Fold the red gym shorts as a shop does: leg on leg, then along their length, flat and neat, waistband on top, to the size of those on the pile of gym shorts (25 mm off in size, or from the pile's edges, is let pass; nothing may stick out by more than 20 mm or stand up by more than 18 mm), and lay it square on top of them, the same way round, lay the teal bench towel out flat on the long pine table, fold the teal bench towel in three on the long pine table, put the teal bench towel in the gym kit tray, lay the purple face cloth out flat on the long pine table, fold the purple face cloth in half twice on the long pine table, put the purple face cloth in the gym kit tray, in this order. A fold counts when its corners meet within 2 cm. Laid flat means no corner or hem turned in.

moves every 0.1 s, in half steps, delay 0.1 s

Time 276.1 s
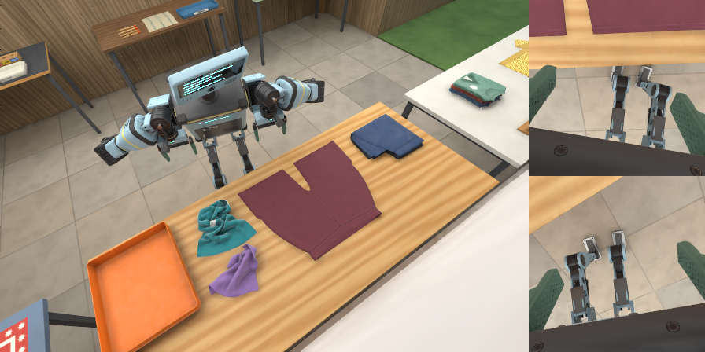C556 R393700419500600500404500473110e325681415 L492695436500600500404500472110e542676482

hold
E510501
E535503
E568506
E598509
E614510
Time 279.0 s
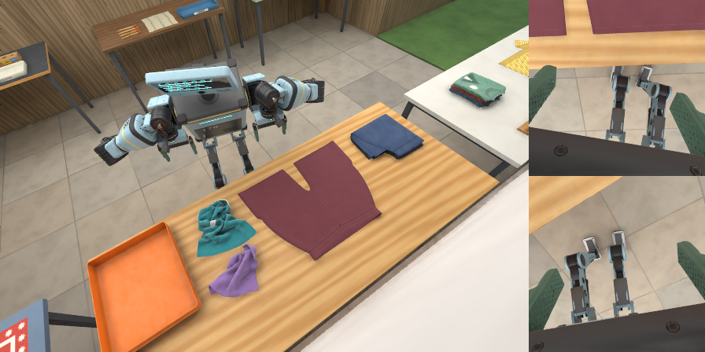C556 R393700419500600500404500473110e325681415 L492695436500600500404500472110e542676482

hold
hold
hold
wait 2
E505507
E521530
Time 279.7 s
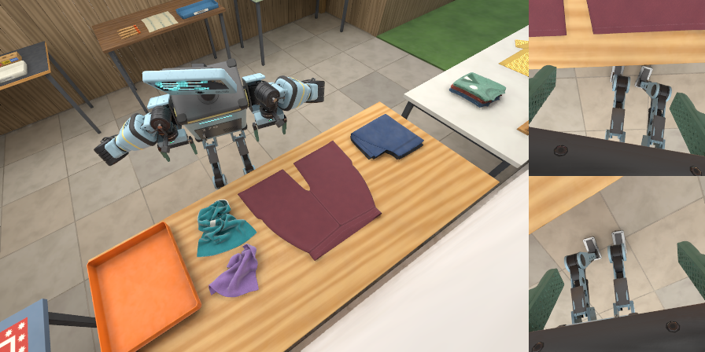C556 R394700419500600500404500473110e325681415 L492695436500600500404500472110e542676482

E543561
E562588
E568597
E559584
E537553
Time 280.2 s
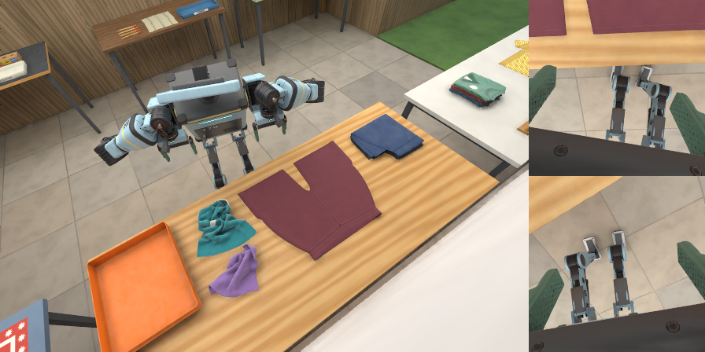C556 R394700419500600500404500473110e325681415 L492695436500600500404500472110e542676482

hold
hold
hold
hold
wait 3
B500502500
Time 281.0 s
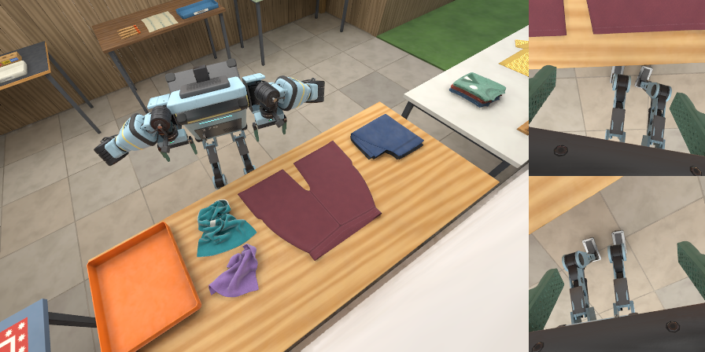C556 R393700419500600500404500473110e325681415 L492695436500600500404500472110e542676482

B500504499
B500507498
B499510498
B499513497
B499515497
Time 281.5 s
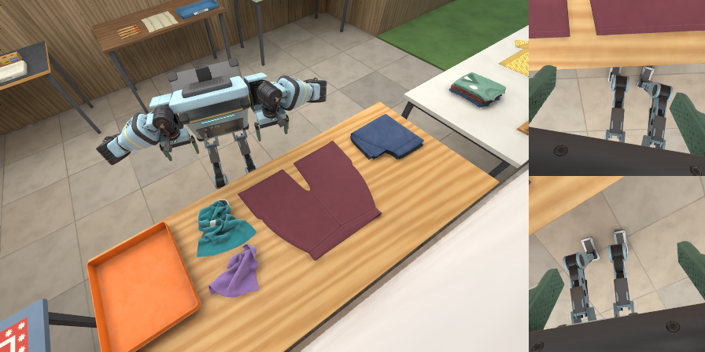C556 R397700420500600500404500473110e329681417 L495695436500600500404500473110e546676482

B499518496
B499520496
B500522495
B499525494
B499527494
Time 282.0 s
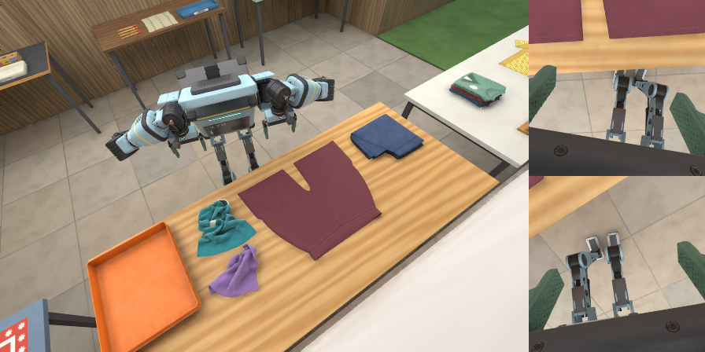C556 R405700424500600500403500475110e337681422 L504695438500600500403500475110e555676484

B499529494
B499531493
B498533493
B498534493
B499536492
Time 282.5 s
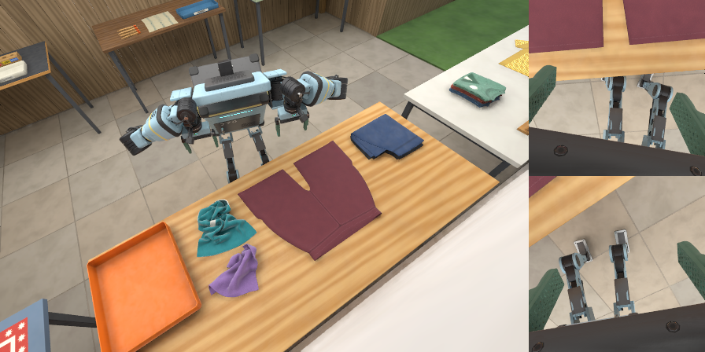C556 R419700429500600500403500477110e351681429 L518695441500600500403500477110e571676485

B499537491
B499538491
B498538492
B498539492
B498540491
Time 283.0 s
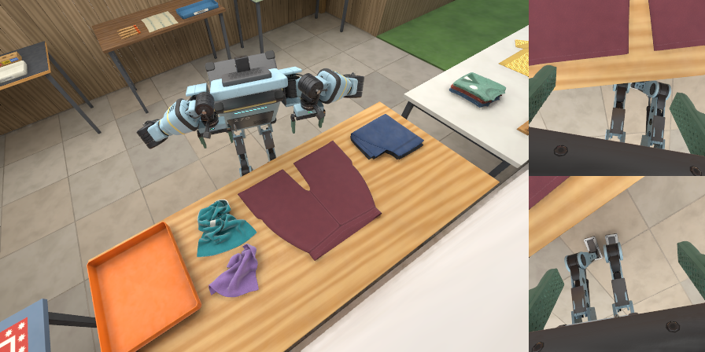C556 R436700435500600500402500480110e368681437 L535695444500600500402500480110e589676486

B499540491
B499540491
B498540491
B498540491
B498539492
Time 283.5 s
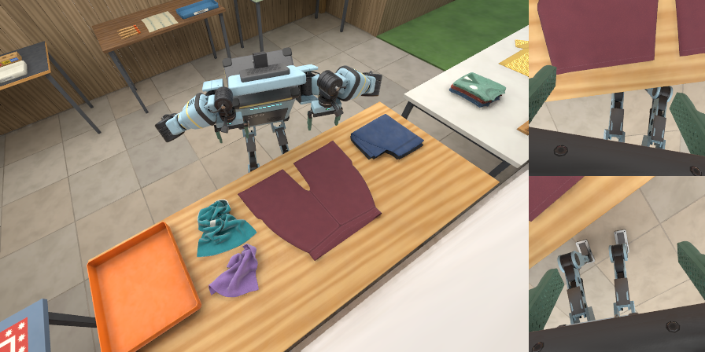C556 R453700441500600500401500484110e385681445 L553695447500600500401500484110e608676487

B499539492
B499538492
B499536492
B498535492
B498534492
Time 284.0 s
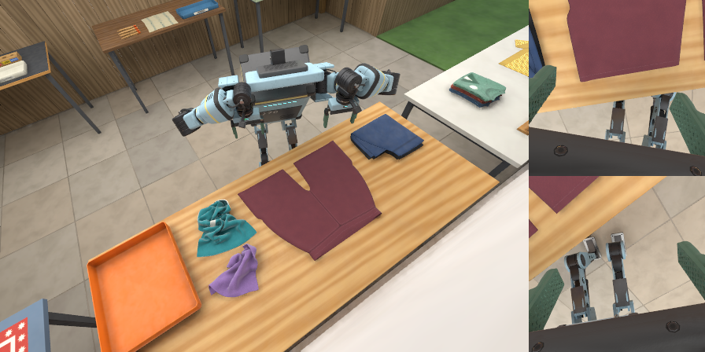C556 R470700446500600500401500487110e402681452 L570695448500600500401500487110e626676487

B499532493
B499530494
B499529494
B499527494
B499524494
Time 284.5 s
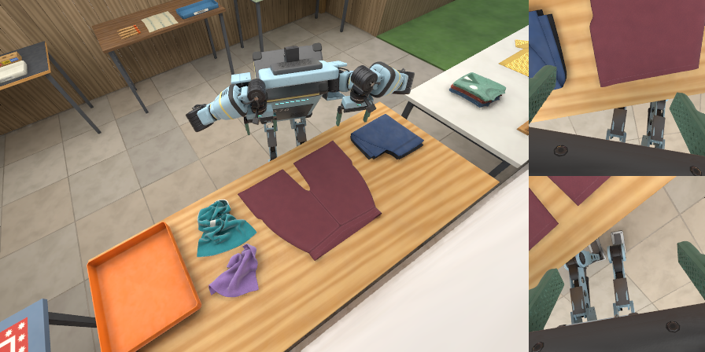C556 R484700449500600500401500489110e416681457 L583695449500600500401500489110e640676487

B499522495
B499519496
B499517496
B499514497
B500512497
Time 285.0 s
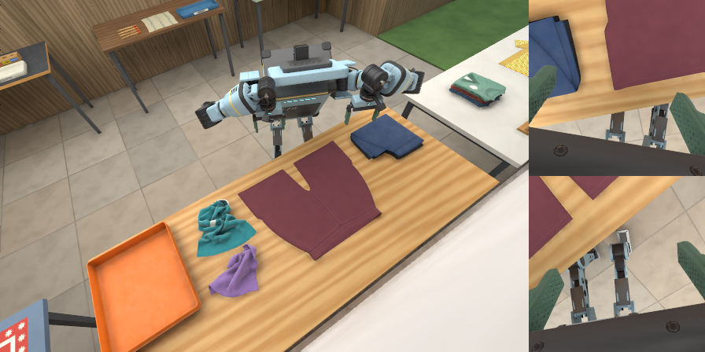C556 R492700451500600500400500491110e424681460 L591695450500600500400500491110e649676486

B500509498
B500506499
B500503500
hold
hold
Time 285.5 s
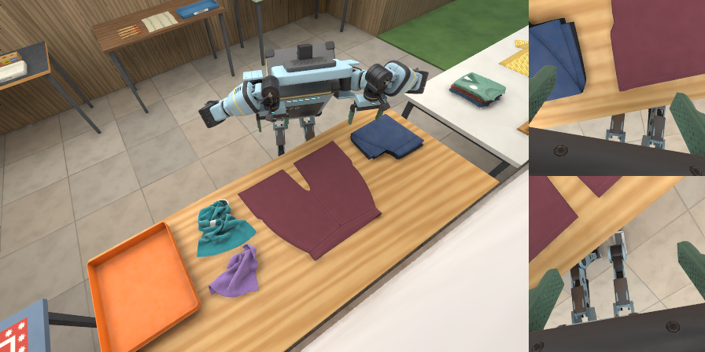C556 R494700452500600500400500491110e427681461 L594695450500600500400500491110e652676486

E501499
E512484
E532457
E553430
E563417
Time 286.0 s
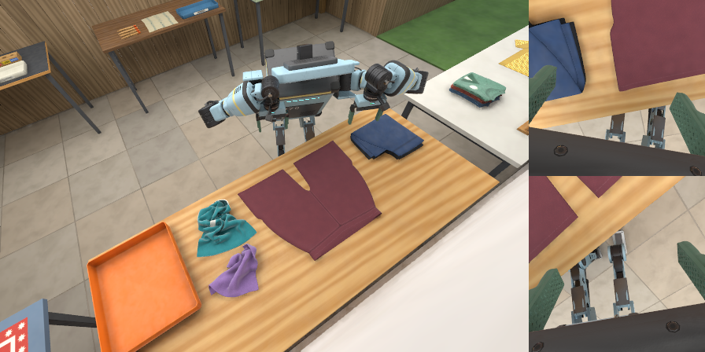C556 R494700452500600500400500491110e427681461 L594695450500600500400500491110e652676486

E556426
hold
hold
hold
hold
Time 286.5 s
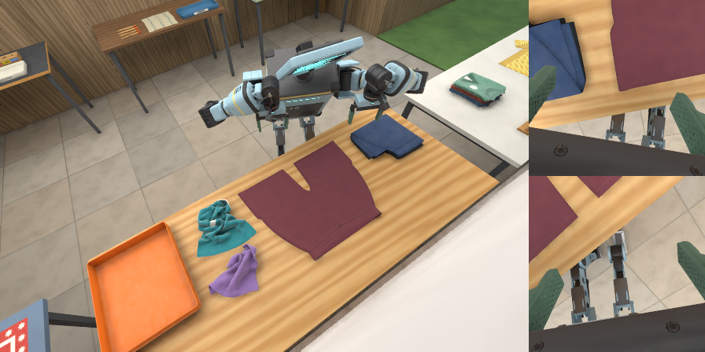C556 R494700452500600500400500491110e427681461 L594695450500600500400500491110e652676486

hold
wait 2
R516518494500496500497e502492501 L506514481498498499497e503494508
R531538489500494500493e506484500 L512530462494496500493e504492510
R540548486500492500500e513480499 L518538447492494499500e505500504
R544550488500490500495e521490491 L518540440490494498495e502510496
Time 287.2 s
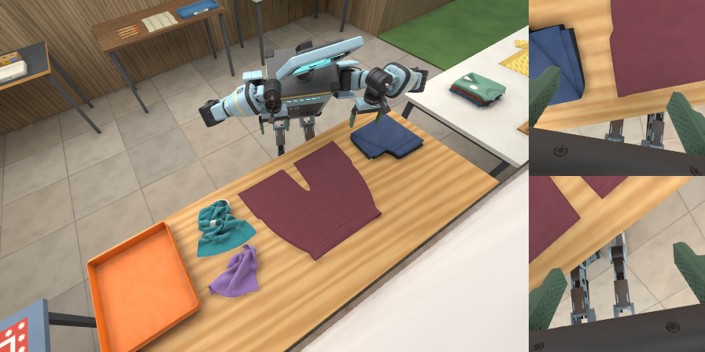C556 R498706450500600500401500488103e428679461 L595699445500600498401500489103e653675487

R547554491500490500500e532506481 L518544436490494498500
R550558495500490500495e534518475 L519546434490494498495
R554560496498490499500 L519546432490494498500
R557562498499488497495 L519548432488494497495
R561560504501488498500 L517548433486492498500
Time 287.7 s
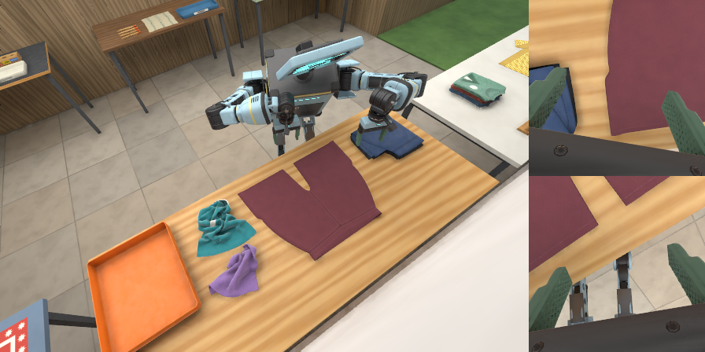C556 R512721448500600500402500479088e438683454 L600711427502599489401501483088e652681484

R561558510500488500494 L516550435486492498494
R561554515500488500500 L513552436487492499500
R560550518500486500495 L510554439488492497495
R557544524500486500500 L508554438488492497500e489520485
R556540527499486497494 L506552438488492497494e485518483
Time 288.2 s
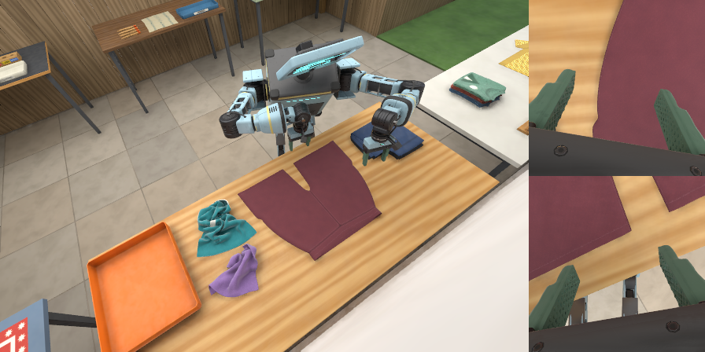C556 R528736452499600500406499467077e454689448 L604725410506597478403500476077e649687479

R558536533499488497500e556510491 L507550440488494497500e482518480
R561536536500488500495 L507550442488494497495
R567532541500486500500 L504548443490492498500
R570532546500486500495 L501548446491492496495
R568528550500488500500 L497544449491494496500
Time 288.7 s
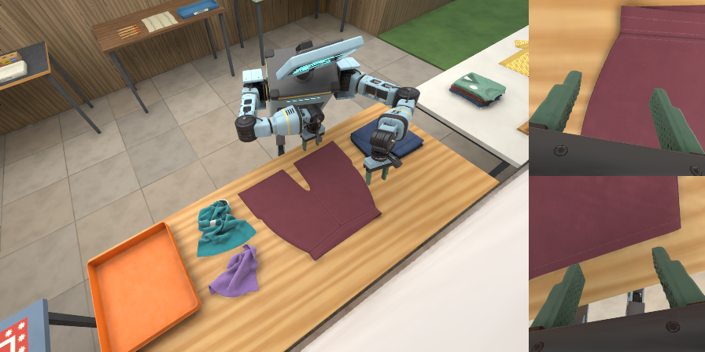C556 R545745461500600500411500455061e472693446 L606739394510595470405500469061e643693473

R564528548501488498496 L497542455490494498496
R563526548501488498500 L499538461490494498500
R559524546500490500496e566504512 L500534463493494497496
R558520543500490500500 L497528464493494497500
R559516542501490498497 L497524466492494499497
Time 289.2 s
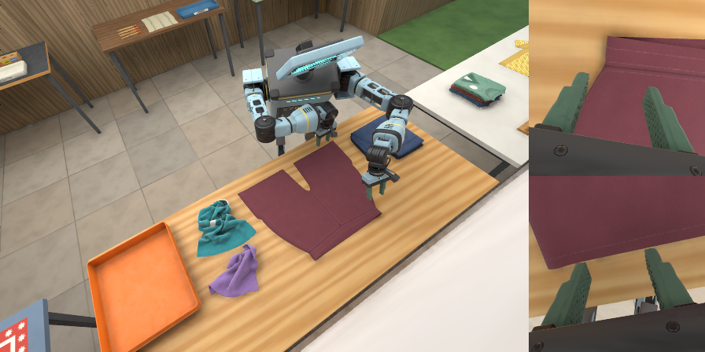C556 R562752474499600500416500446053e492695449 L606749382514592464407501464053e636698468

R554512537501492498500 L496526472494496500500
R548506531498494499500 L497516477494496498500
R529504519498496499500 L496508488496498498500
R508502508
hold
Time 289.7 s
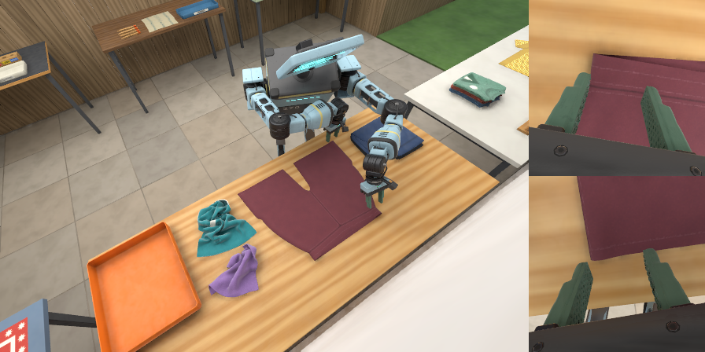C556 R574755482500600500419500441050e502697453 L605754377517590460408500461050e633700466

hold
R504508502 L507508494500498500500
R507516505 L515516489500494500500
R508522506 L516524487500492500500
R508524506e507530503 L514526486500492500500
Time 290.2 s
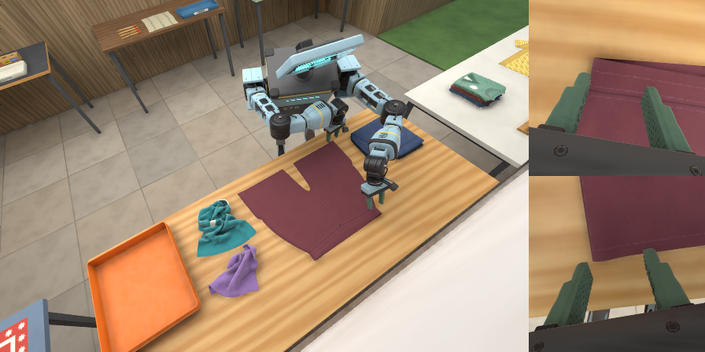C556 R574757483500600500419500441050e503699453 L607756375518590461409500458050e631702465

R507526505e506542502 L511528489500490500500
R505530504e506536502 L508528492500490500500
R501532503 L506532496
R499530502 L504528495
R502528501 L502526496
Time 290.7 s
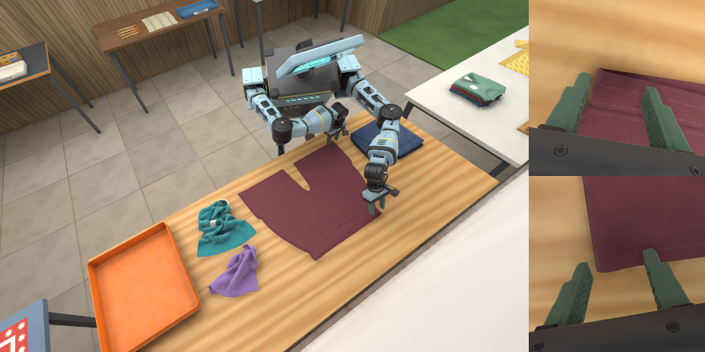C556 R575765484500600500419500441050e505707454 L609764373520590462412500452050e628706464

R502524501 L501526498
hold
L500506500
R500500500
hold
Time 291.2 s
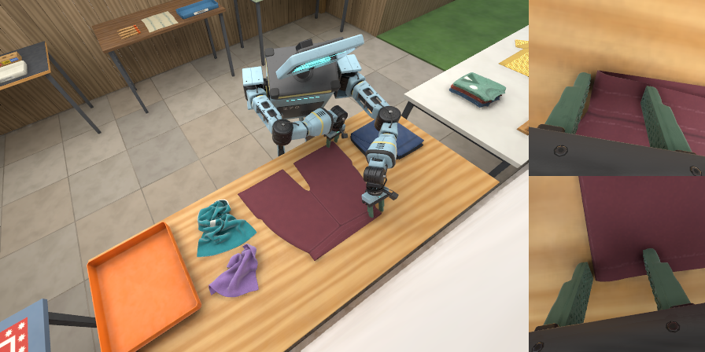C556 R576769484500600500419500441050e505708454 L609768372520590462412500453050e628708464

hold
R501504498 L502504501
R499506497 L501508503
R498506499
hold
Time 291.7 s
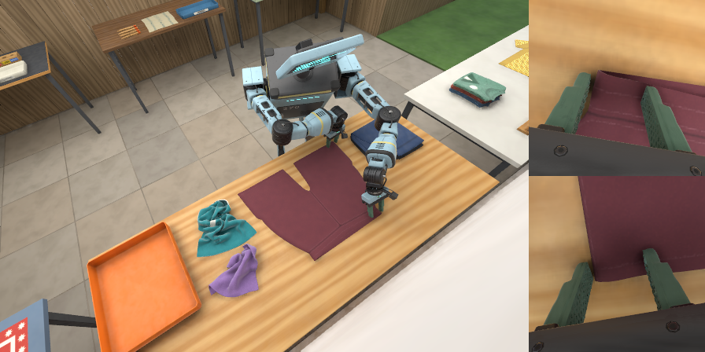C556 R576769484500600500419500441050e505709454 L609768373520590462412499452050e628708464

hold
R499506497502500501492 L498508499501500498494
R497506497502500501490 L498508499501500498489
R495504496 L498506499
R497504497501500498490 L498506499503500499492
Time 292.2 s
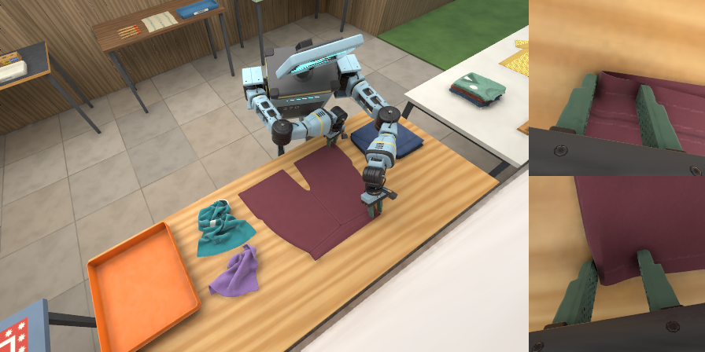C556 R575769483499600500419500441040e504709454 L608768372520590461412499452039e628708464

R495506496500500500490 L496506498
R496506498500500500497 L498506499503500499495
R496506498 L496506498
R496506498501500498493 L499506497500500500494
R494506498 L497506497
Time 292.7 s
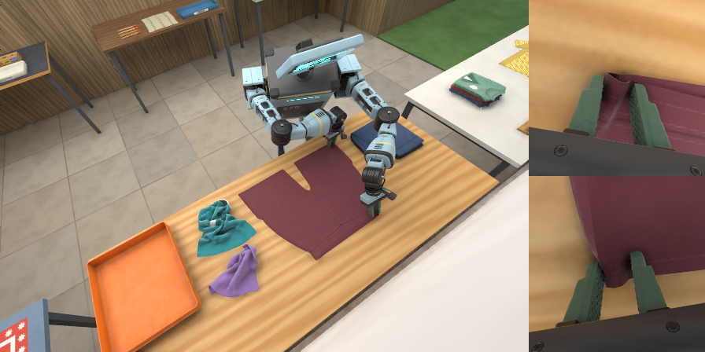C556 R574769482500600500419500441020e503709453 L607768372520590462412499452021e626709463

R496506498500500500495 L499506497501500498494
R496506498 L497506497
R496506498502500501494 L499506497501500498495
R495506496
R495506496500500500494 L501506498500500500496
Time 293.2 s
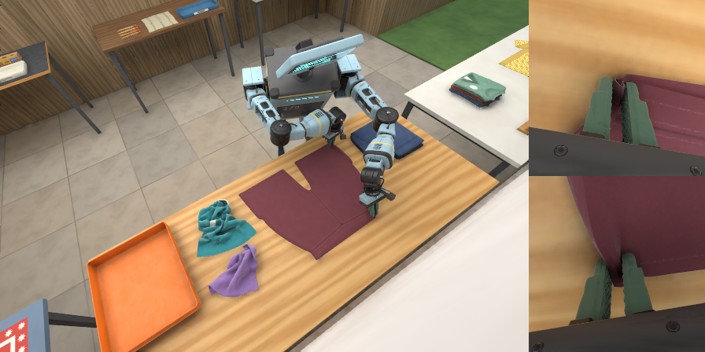C556 R573769482500600500419500441012e502709453 L607768372521590462412500452011e625709463

R494506498 L499506497
R494506498500500500495 L497506497
R494506498502500501495 L495506496
R494506498
L499506497
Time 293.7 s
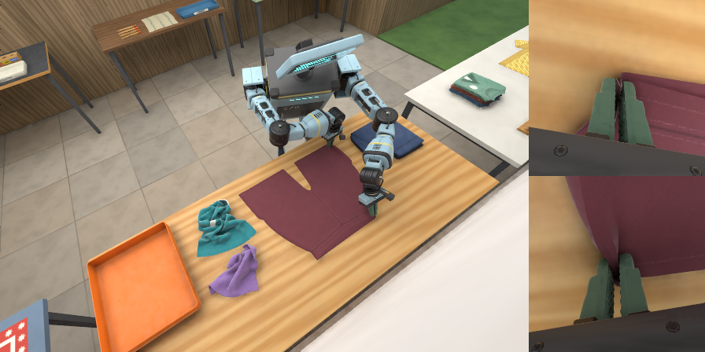C556 R572769482500600500419500441008e501709452 L606768371521590461412500452006e625709463

hold
hold
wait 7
R496490498501500498500 L500496496
R494472498502500496500 L500484496
R496458498504500495500 L498476495
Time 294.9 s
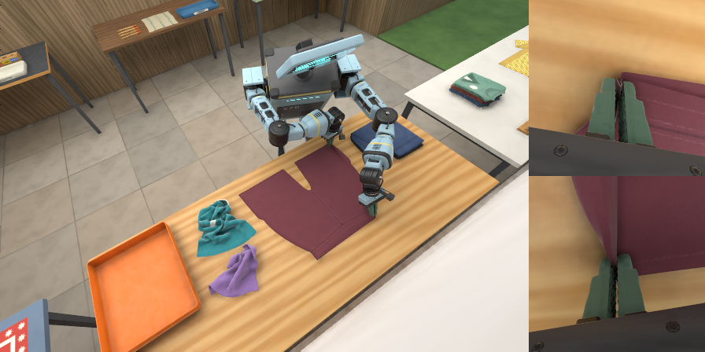C556 R572766481502600501419502441004e500708452 L605766371521590462412500452006e624708462

R496450500504500495500 L497472497
R494444498505500493500e480472492 L495472496
R492440494505500493490 L495472496
R492440494506500492500 L495474496e494480498
R490442494506500492500 L495476496500502500500
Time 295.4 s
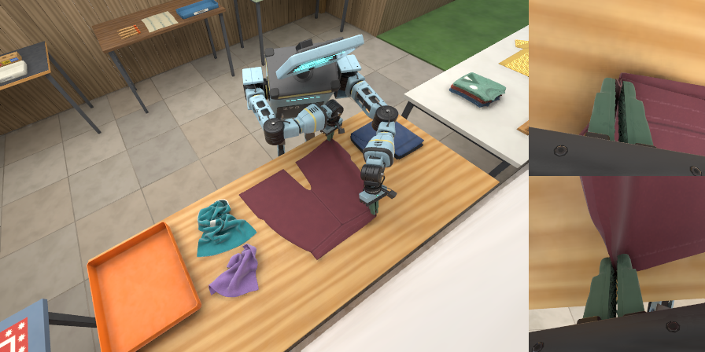C556 R570751480508600505419509441004e494701449 L604759370520590462412500452006e623704462

R487442490506500490500 L493478495498504499500
R483440484507500488500 L493480495496506498500
R475440481509500489500 L493480495496506498500
R469440476509500489500 L493482495496508498500
R465442475507500488500 L493484495496508498500
